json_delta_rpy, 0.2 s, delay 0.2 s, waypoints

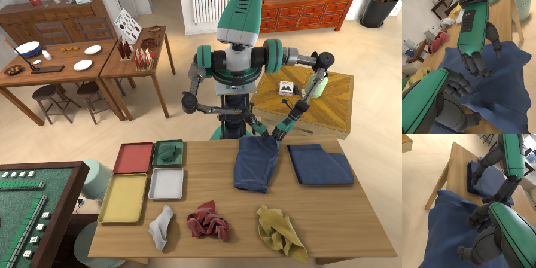R 355 125 68, 0 1 -100, 40 92 1, 42, tips 15 18 125, 21 75 125, 4 75 125, -12 76 122, -27 78 109. L 382 233 99, 3 -4 -100, -56 83 -5, 42, tips 15 -18 125, 21 -75 125, 4 -75 125, -12 -76 122, -28 -78 110. Base. Camera 1131 -152 1108, -61 -8 -79, -1 100 -9

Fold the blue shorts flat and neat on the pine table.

{"right": {"position": {"x": 0.6, "y": -45.7, "z": 8.8}, "rotation": {"roll": 1.3, "pitch": -0.7, "yaw": 6.5}, "thumb": {"thumb_x": -0.1, "thumb_y": 0.3, "thumb_z": 0.0}, "index": {"index_x": 0.0, "index_y": -0.6, "index_z": -0.1}, "middle": {"middle_x": 0.0, "middle_y": 0.6, "middle_z": -0.4}, "ring": {"ring_x": 0.0, "ring_y": 0.7, "ring_z": 0.0}, "little": {"little_x": 0.0, "little_y": 0.1, "little_z": 0.0}}, "left": {"position": {"x": -12.1, "y": -1.7, "z": -10.9}, "rotation": {"roll": -0.3, "pitch": -0.3, "yaw": -14.4}, "thumb": {"thumb_x": 0.0, "thumb_y": 0.4, "thumb_z": 0.5}, "index": {"index_x": 0.0, "index_y": -0.3, "index_z": 0.2}, "ring": {"ring_x": 0.0, "ring_y": 0.4, "ring_z": 0.0}, "little": {"little_x": 0.1, "little_y": 0.2, "little_z": 0.0}}, "base": {"forward": 0.0, "left": 0.1, "turn_left": 0.0}}
